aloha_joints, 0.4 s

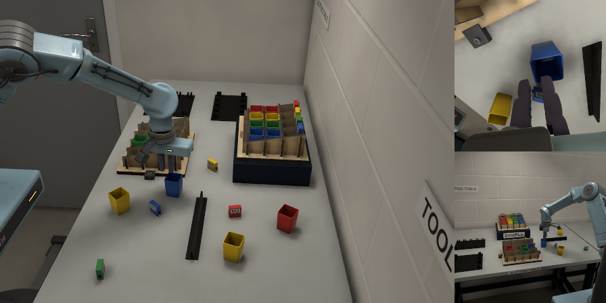R joints 12 40 35 95 -44 63 -64, 590 104 87, 0 0 -100, 98 -18 0, 13. Torso joints 489. Base. Camera 782 -785 731, -2 83 -55, 100 4 2
[0.205, 0.698, 0.611, 1.650, -0.771, 1.107, -1.117, 0.18, 0.489, 0.000, 0.000, 0.000]

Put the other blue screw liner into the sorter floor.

[0.186, 0.746, 0.589, 1.664, -0.785, 1.037, -1.075, 0.18, 0.489, 0.000, 0.000, 0.000]
